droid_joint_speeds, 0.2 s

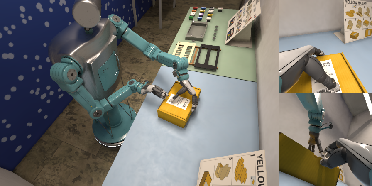R joints 17 1 -56 97 87 71 -87, 510 -28 856, 89 -15 -43, 39 -23 89, 24, tips 15 38 124, 21 82 128, 5 72 126. L joints 63 4 -40 70 46 -67 51, 627 -53 863, -21 -63 -75, -97 7 22, 96, tips 15 13 123, 21 -106 124, 4 -107 125. Torso joints 228. Base. Camera 688 -598 1590, -33 57 -75, 91 39 -11

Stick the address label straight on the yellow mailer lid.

[0.00, 0.00, 0.00, 0.00, 0.00, 0.00, 0.00, 0.76, 0.000, 0.000, 0.000, 0.000, 0.000, 0.000, 0.000, 0.000, 0.000, 0.02, -0.01, 0.00, -0.04, 0.01, 0.01, -0.02, 0.00, 0.000, 0.000, 0.000, 0.000, 0.000, 0.000, -0.001, 0.005, 0.000, 0.000, 0.000, 0.000, 0.00]
